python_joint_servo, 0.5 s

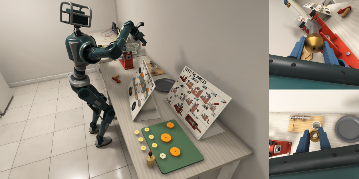R joints 141 72 -112 115 -91 75 39, 483 -323 351, 67 5 -74, 8 -100 0, 22. L joints 36 18 -8 66 112 -102 -137, 496 128 130, -20 -98 0, -52 11 -85, 44. Torso joints 397. Base. Camera -249 -1486 785, 39 74 -55, 87 -50 -5
right.servo_j([2.464, 1.254, -1.957, 2.004, -1.586, 1.302, 0.682])
right.gripper.move(0.022)
left.servo_j([0.631, 0.316, -0.141, 1.145, 1.950, -1.781, -2.393])
left.gripper.move(0.044)
torso.move(0.397)
base.move(0.000, 0.000, 0.000)

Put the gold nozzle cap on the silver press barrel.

right.gripper.move(0.015)
left.servo_j([0.634, 0.313, -0.144, 1.144, 1.951, -1.786, -2.391])
left.gripper.move(0.056)
